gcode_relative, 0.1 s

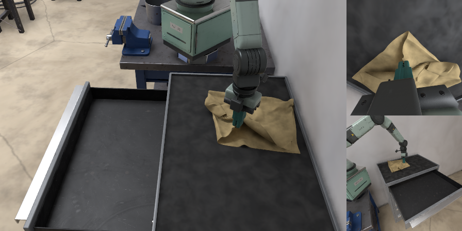R 491 -316 158, 0 0 -100, -98 -19 0, 3. Camera 885 -938 850, -55 48 -68, 67 75 0

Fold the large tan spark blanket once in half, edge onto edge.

G91 G1 X-1.0 Y-1.0 Z3.6 A0.0 B0.0 C0.0 S4.5
